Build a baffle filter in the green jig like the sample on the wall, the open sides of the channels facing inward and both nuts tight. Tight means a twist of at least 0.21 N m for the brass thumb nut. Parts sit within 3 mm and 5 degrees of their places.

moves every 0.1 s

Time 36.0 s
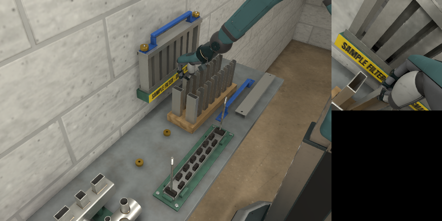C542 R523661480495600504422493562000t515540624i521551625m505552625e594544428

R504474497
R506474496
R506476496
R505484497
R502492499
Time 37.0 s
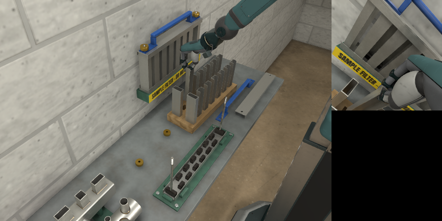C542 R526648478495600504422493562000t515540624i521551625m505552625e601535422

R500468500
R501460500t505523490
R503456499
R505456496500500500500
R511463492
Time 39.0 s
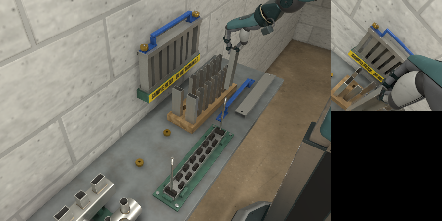C542 R558616454495600506422492562000t515540624i521551625m505552625e641514390

B524500500
B536500498
B538500496
B529500496
B514500497
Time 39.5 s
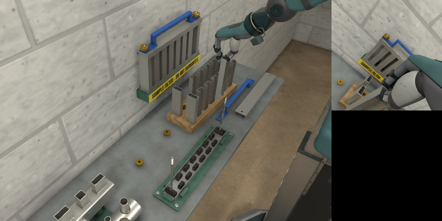C542 R549616441495600507422492562000t515540624i521551625m505552625e632514377

hold
hold
hold
hold
Rt505524489m500493496
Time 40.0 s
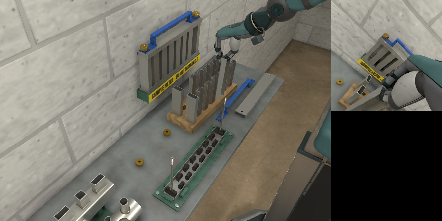C542 R549616441495600506422492563000t515540624i521551625m505552625e632514377

hold
hold
hold
R499509499
R499521499
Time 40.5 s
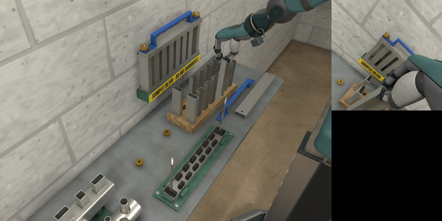C542 R549618441495600506422492562000t516540624i521551625m505552625e631514377

R499533499500499500500
R498541498
R498548497
R498549498501499501500
R498548498
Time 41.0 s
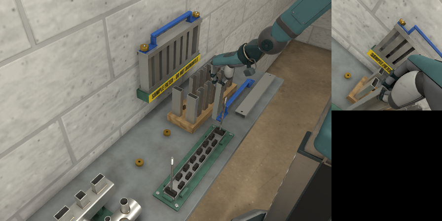C542 R548641440494600507421491561000t516540624i521551625m505552625e617518389

R498543498
R499536498
R500529499
R501524499
R501520499
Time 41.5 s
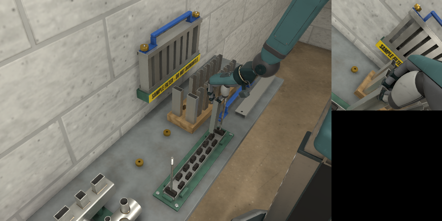C542 R548658440494600507421491561000t516540624i521551625m505552625e602525401

R500512500
hold
hold
hold
hold
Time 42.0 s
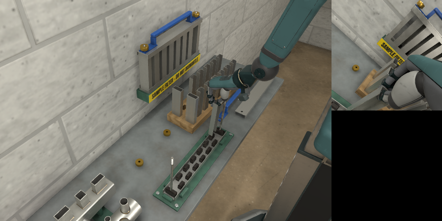C542 R548660440494600507421491561000t516540624i521551625m505552625e599527403

hold
R501500499500500499500
hold
R501502499
R501504500
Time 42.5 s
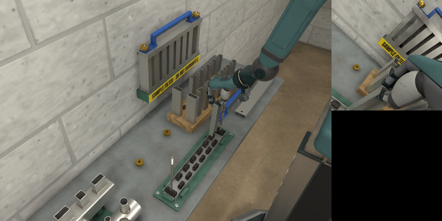C542 R548661440495600507421492561000t516540624i521551625m505552625e599527403

R500505500t506524489i498483492m500494497
R500505500500500500500
R500505500
R500505500
R500505500
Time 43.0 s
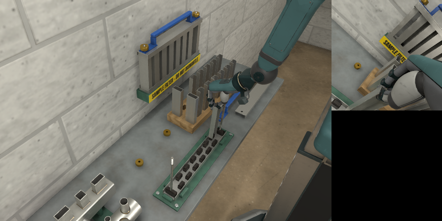C542 R548664440495600506421492561000t517540624i523550625m504552625e597529405

R500504500
R500504500
R500505500
R500505499
R500505499
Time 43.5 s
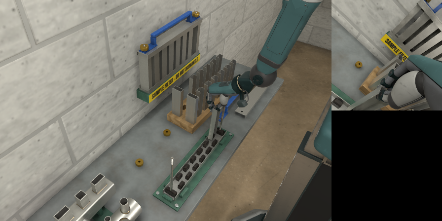C542 R548666440495600506421492561000t517540624i523550625m504552625e595531406

R500505500
R500504500
hold
R500501499
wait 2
Rt503518493i497487494m500496498
Rt501506498i499496498m500498499
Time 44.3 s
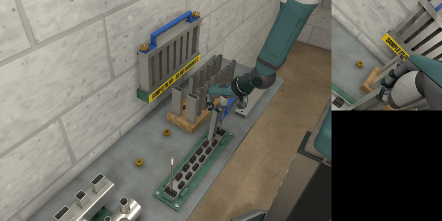C542 R548668440495600507421492561000t517539624i523551625m504552625e594532407

Rt500499500i500501500m500501500
Rt500497500i501503500m500503500
R500501500t500495500i501505500m500505500
Rt500493500i500510500m500508500
Rt499496500i499508500
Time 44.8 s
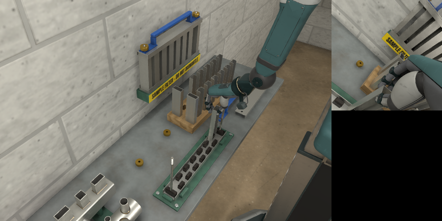C542 R548668440495600506421492561011t516533624i523559625m504559625e594533407

Ri498504500
hold
hold
R500491500
R500483501
R497481503
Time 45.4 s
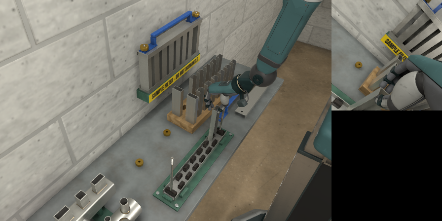C542 R548665440495600507421492561014t516532624i522561625m504561625e596530405

R492484507
R482487513
R475490519
R467490525499501500500
R462489530
